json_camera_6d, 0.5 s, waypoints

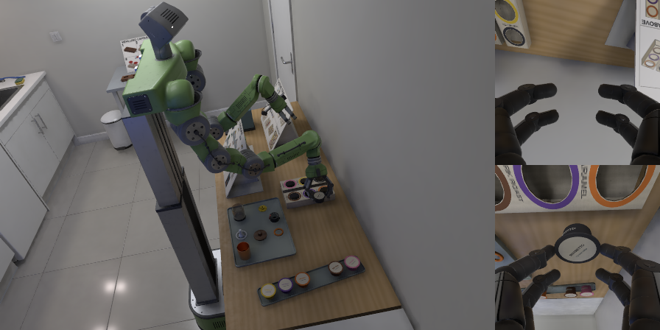R 324 137 1559, 19 96 20, 98 -19 0, 55, tips 18 -35 146, 18 36 147, -18 32 146, -18 -32 146. L 213 -234 1729, 61 53 58, -25 -57 78, 46, tips 19 31 131, 18 -31 131, -18 -31 131, -18 31 131. Base. Camera 1203, -15 -78 -61
{"right": {"position": [0.324, 0.137, 1.559], "rotation": [-0.034, -0.192, 0.981, 0.981, -0.193, -0.004], "gripper": 0.055, "thumb": [0.018, -0.035, 0.146], "index": [0.018, 0.036, 0.147], "middle": [-0.018, 0.032, 0.146], "ring": [-0.018, -0.032, 0.146]}, "left": {"position": [0.213, -0.234, 1.729], "rotation": [-0.749, 0.628, 0.213, -0.252, -0.567, 0.784], "gripper": 0.046, "thumb": [0.019, 0.031, 0.131], "index": [0.018, -0.031, 0.131], "middle": [-0.018, -0.031, 0.131], "ring": [-0.018, 0.031, 0.131]}, "base": [0.000, 0.000, 0.000]}

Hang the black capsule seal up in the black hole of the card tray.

{"right": {"position": [0.337, 0.078, 1.603], "rotation": [-0.500, -0.001, 0.866, 0.753, -0.494, 0.434], "gripper": 0.040, "thumb": [0.018, -0.033, 0.146], "index": [0.018, 0.032, 0.146], "middle": [-0.018, 0.033, 0.146], "ring": [-0.018, -0.032, 0.146]}, "left": {"position": [0.213, -0.234, 1.729], "rotation": [-0.749, 0.627, 0.213, -0.252, -0.568, 0.784], "gripper": 0.046, "thumb": [0.019, 0.031, 0.131], "index": [0.018, -0.031, 0.131], "middle": [-0.018, -0.031, 0.131], "ring": [-0.018, 0.031, 0.131]}, "base": [0.000, 0.000, 0.000]}
